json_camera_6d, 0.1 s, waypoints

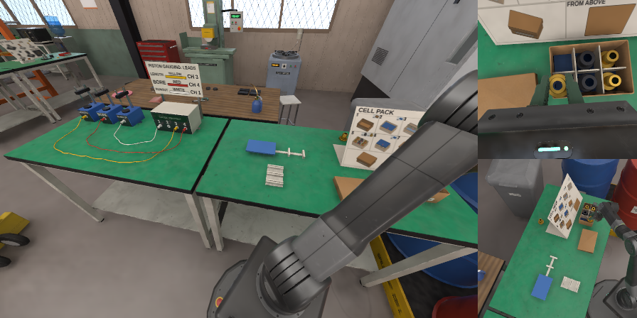R 692 54 634, 9 27 96, 98 13 -13, 26. Base. Camera 602, 0 -73 -68
{"arm": {"position": [0.692, 0.054, 0.634], "rotation": [0.157, -0.954, 0.254, 0.983, 0.128, -0.129], "gripper": 0.026}, "base": [0.000, 0.000, 0.000]}

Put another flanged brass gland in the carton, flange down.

{"arm": {"position": [0.706, 0.056, 0.633], "rotation": [0.150, -0.959, 0.240, 0.983, 0.119, -0.137], "gripper": 0.000}, "base": [0.000, 0.000, 0.001]}
